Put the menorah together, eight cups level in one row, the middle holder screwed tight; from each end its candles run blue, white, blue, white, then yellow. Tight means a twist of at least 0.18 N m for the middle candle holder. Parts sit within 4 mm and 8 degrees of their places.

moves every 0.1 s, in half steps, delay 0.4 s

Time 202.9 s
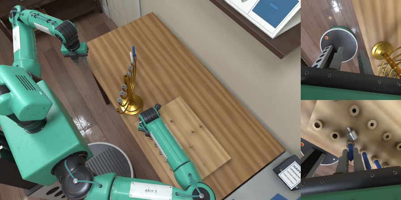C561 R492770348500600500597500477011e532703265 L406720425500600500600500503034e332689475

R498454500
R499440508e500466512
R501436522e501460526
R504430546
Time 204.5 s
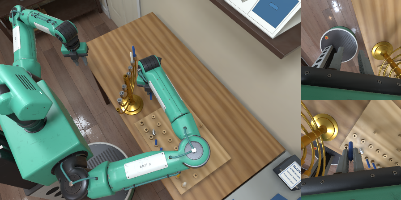C561 R491725390500600500597500477010e527678304 L406720425500600500600500503034e332689475

R443440558
R439446557
R441452554
R455474542e458482548
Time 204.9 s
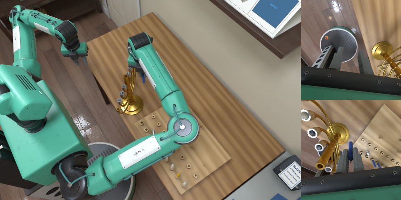C561 R480710406501600500597499477010e518670320 L406720425500600500600500503034e332689475

R471496528e474492530
R487504512
hold
R501498496
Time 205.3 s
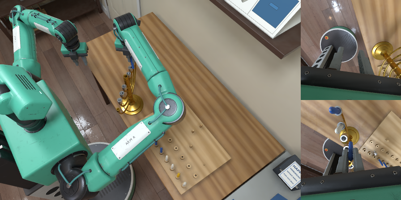C561 R469702417501600500597499477010e508664334 L406720425500600500600500503034e332689475

hold
hold
hold
R499498496
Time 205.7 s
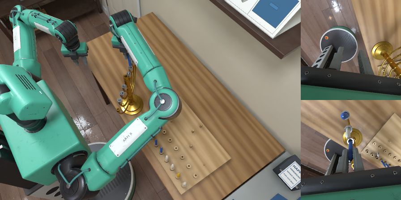C561 R468703419501600501597499477010e506664335 L406720425500600500600500503034e332688475

R499498494
hold
hold
hold
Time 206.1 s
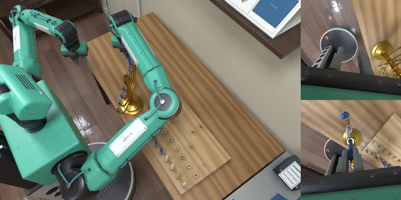C561 R468703419501600501597499477010e506664335 L406720425500600500600500503034e332689475

R497512496500500502500
R497528496
R497532496
R498524498
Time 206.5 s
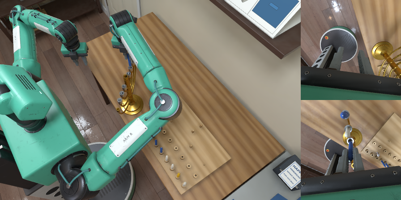C561 R468703419501600501597499477010e507664335 L406720425500600500600500503034e332689475

R497512496
hold
R499498496
hold
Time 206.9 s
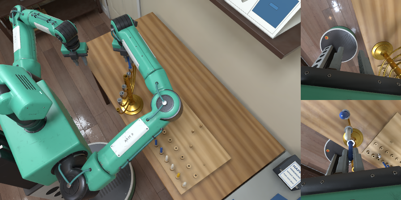C561 R467709419500600501597500477010e508667336 L406720425500600500600500503034e332689475

hold
hold
R500504498
R500508498500500500515
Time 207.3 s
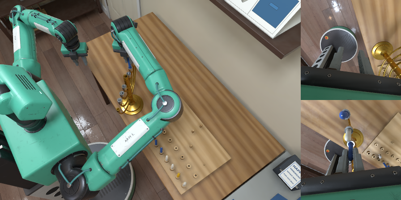C561 R467709419500600501597500477010e508667335 L406720425500600500600500503034e332689475

R499506496500500500513
hold
hold
R500494498
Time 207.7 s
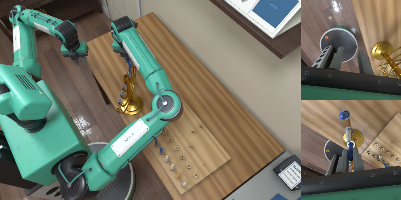C561 R467711419500600500597500477025e508668336 L406720425500600500600500503034e332689475

R500470498
R500446498
R499434496
R502436488502498500505
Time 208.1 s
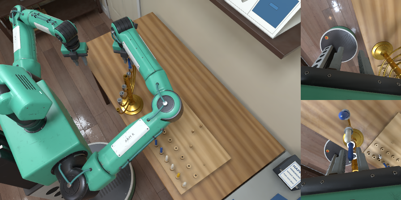C561 R467710419500600500597500477023e508668336 L406720425500600500600500503034e332689475

R515460460504494499500
R529488430504492499504
R539514412504492499500e554512422
R540528406504490499500e557520412
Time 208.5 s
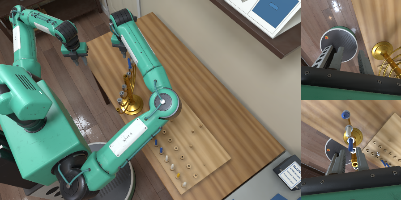C561 R468697417500600501598500479029e506662335 L406720425500600500600500503034e332689475

R536540406504490499500
R532548411504492499500
R531558417504492499500
R532566423504490501505
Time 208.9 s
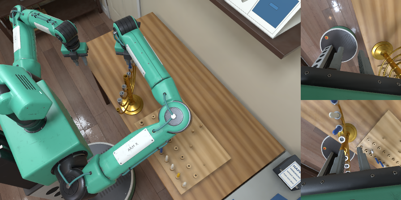C561 R475700401501600505599500484027e517664318 L406720425500600500600500503034e332689475

R533574427502490502500
R531580429502492500497e526552420
R525582434504492499500e519548419
R524580438504492499500
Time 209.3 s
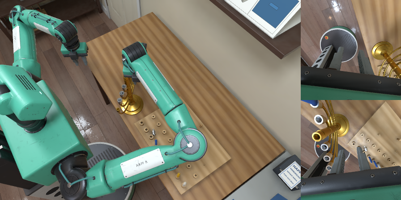C561 R482712383500600509600500491033e527674299 L406720425500600500600500503034e332689475

R522586441504492499500
R521590445504490499500
R520592451504490499500
R516596457504492499500
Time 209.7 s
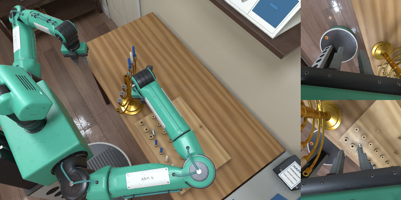C561 R489733368500599512600500499030e532686281 L406720425500600500600500503034e332689475

R511602464504492501500e495552448 Le500500502
R508600473504492501500e493546461
R506584483504492499500
R503562492504494499500
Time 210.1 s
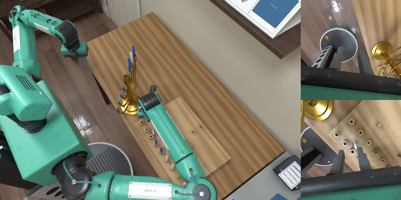C561 R493752359499599514600500505030e532699266 L406720425500600500600500503034e332689475

R499530496
R498508498
hold
hold
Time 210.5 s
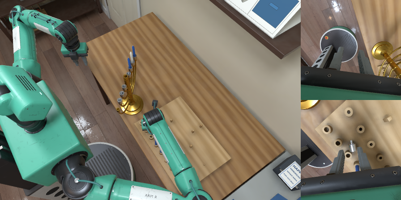C561 R495770355497598517599501510030e531708260 L406720425500600500600500503034e332689475

hold
hold
hold
R500498500
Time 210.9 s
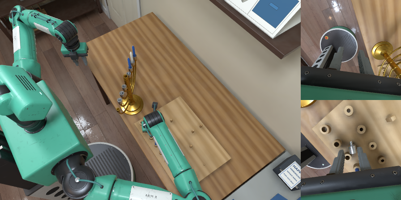C561 R495772355498598518599501511030e531709259 L406720425500600500600500503034e332689475

hold
hold
hold
R498516500500500498500
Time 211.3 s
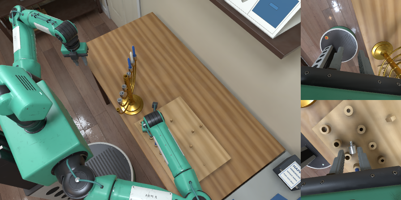C561 R495772355498598518599501510030e531709259 L406720425500600500600500503034e332689475

R500530502500502498500
R500530502
R500522500
R500520500
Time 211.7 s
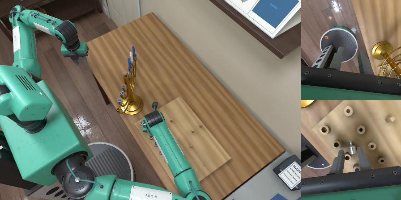C561 R495774355498598517599500510030e531709260 L406720425500600500600500503034e332689475

R500518500
R500518500
R498516500
R498508498
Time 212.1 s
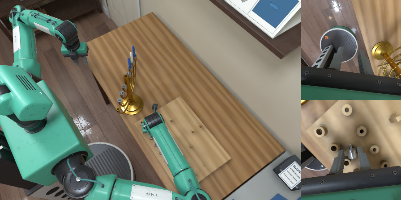C561 R495779356498598517600500510030e531712261 L406720425500600500600500503034e332689475

R500502498
hold
R500498498500500500482
hold
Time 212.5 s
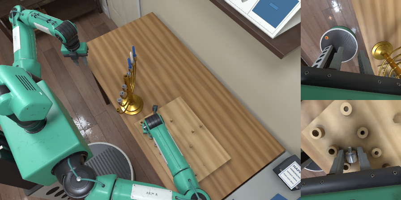C561 R495782356498598517600500510030e530714261 L406720425500600500600500503034e332689475

hold
hold
hold
hold
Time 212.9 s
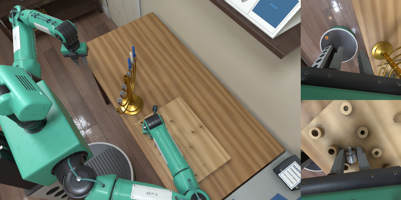C561 R495783356498599517600500510022e530714261 L406720425500600500600500503034e332689475

R498478500
R498460500500502500500
R498460498496506501500
R497466496490512501500
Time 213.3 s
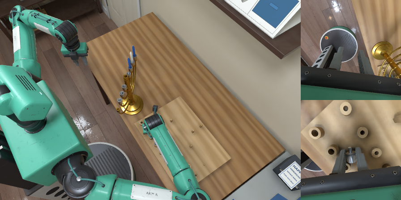C561 R495783356498598517600500510022e530714261 L406720425500600500600500503034e332689475

R497464494482518504500
R497460494479524507500
R499458492477526507500
R497458492477528507500
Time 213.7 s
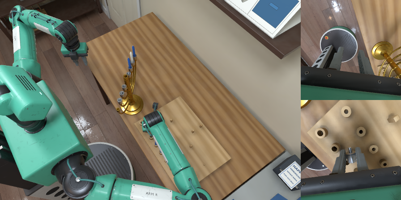C561 R495774356498599512600501503022e531710263 L406720425500600500600500503034e332689475

R495458495477528507500e505468536
R493456495479526507500e503472534
R491456495479526509500e502480528
R487458496479528511500
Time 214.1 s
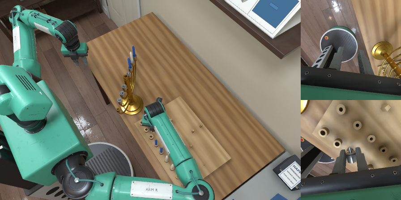C561 R495766355494600498599505484022e532705270 L406720425500600500600500503034e332689475

R485460496477528511500
R483458496480526513500
R481458496480526515500
R480458499480526517500
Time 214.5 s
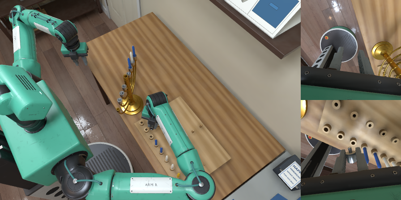C561 R493757354486598483593507463022e533700276 L406720425500600500600500503034e332689475

R478460499482526517500
R474462499482526517500
R470462500482526519500
R468462502485528520500e499490506
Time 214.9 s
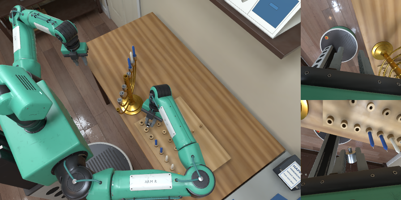C561 R489748354471592473582510444022e533698280 L406720425500600500600500503034e332689475

R468464502487528520500e500494498
R468464504487526520500
R466464505487526522500
R462466505489528522500
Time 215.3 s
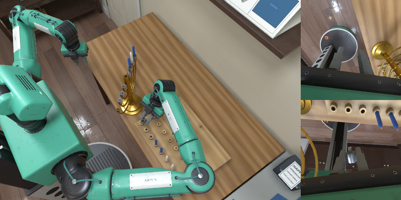C561 R483740355453582469568511427022e533696282 L406720425500600500600500503034e332689475

R463468507489528522500
R461468507489526524500
R463468507491526523500
R463468507491526523500
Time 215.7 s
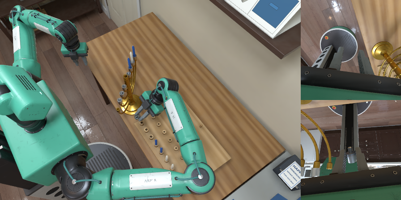C561 R475732356435571473549512414022e533697281 L406720425500600500600500503034e332689475

R463470507491528523500e500508484
R463470507491528523500
R465470507491526523500
R467472508491526523500
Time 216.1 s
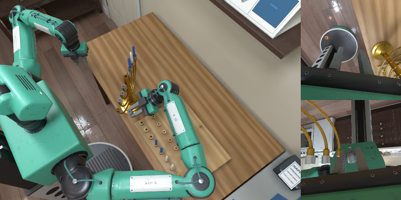C561 R467725359419556483529512405022e533699278 L406720425500600500600500503034e332689475

R471476508493528523500
R473480508493528523500
R475484507495528525500
R479490507495526525500e495520466
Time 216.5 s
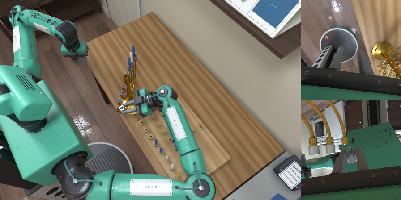C561 R460719361409540497507508401022e533702272 L406720425500600500600500503034e332689475

R486496504496522519500e494518473
R492502503500516514500e495524476
R496504501501508508500
R498502498
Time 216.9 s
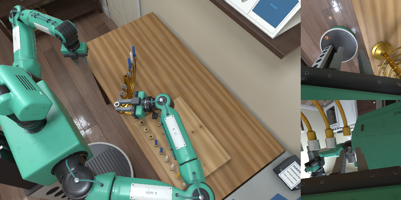C561 R454716363404523515485502401022e532706265 L406720425500600500600500503034e332689475

hold
hold
hold
hold
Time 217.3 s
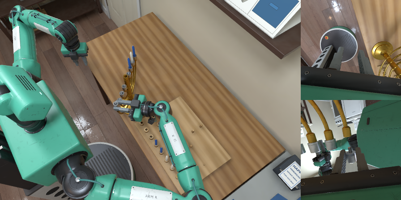C561 R453716364404517522478501403022e531710262 L406720425500600500600500503034e332689475

hold
R497498496
hold
hold
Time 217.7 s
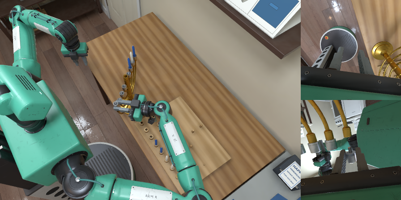C561 R453716364404517522478501403022e531709262 L406720425500600500600500503034e332689475

hold
R502512498
R502526498
R500528498
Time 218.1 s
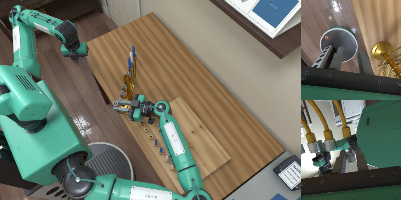C561 R453716364404517522478501402022e531709262 L406720425500600500600500503034e332689475

R500522500
R500518500
R498518498
hold
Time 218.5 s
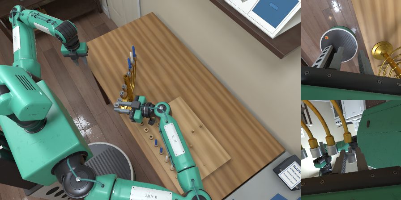C561 R453721364404517522478501403022e531712262 L406720425500600500600500503034e332689475

R500502498
hold
hold
R500504498
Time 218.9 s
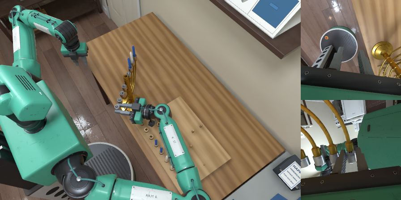C561 R453724364404517522478501402022e530714262 L406720425500600500600500503034e332689475

R500508498500500500514
R500504498500500500505
hold
hold
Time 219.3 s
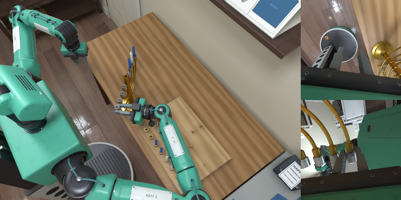C561 R453725364404517522478501402022e530714262 L406720425500600500600500503034e332689475

hold
hold
hold
hold
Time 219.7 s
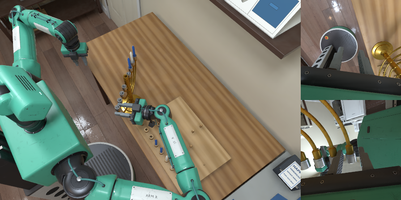C561 R453726363404517522478501402035e530714262 L406720425500600500600500503034e332689475

R501498496
R521494491
R541490488e499486480
R539484489499502494500
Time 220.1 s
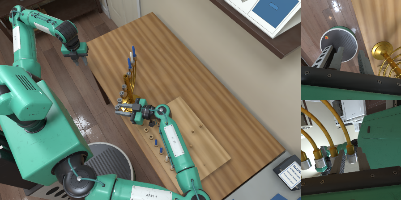C561 R454726364404517522478501402027e530714262 L406720425500600500600500503034e332689475

R527480488496502488500
R526490480493504479500
R531502472490506471500
R535512463490506467500
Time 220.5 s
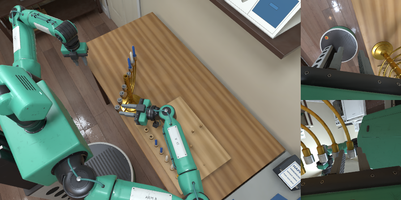C561 R460724362404519523477501403027e530711258 L406720425500600500600500503034e332689475

R541520458489506465500
R545526458487506463500
R546528455485506464500e487464463
R546530455487506465500e485466466
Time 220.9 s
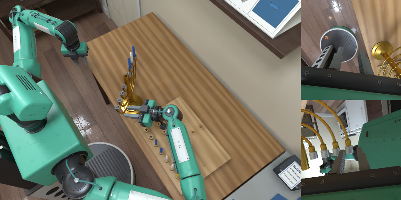C561 R467724357411539524473499404027e529703251 L406720425500600500600500503034e332689475

R548532453487506465500
R550534453485506464500
R550534453485506464500
R550534453487506465500
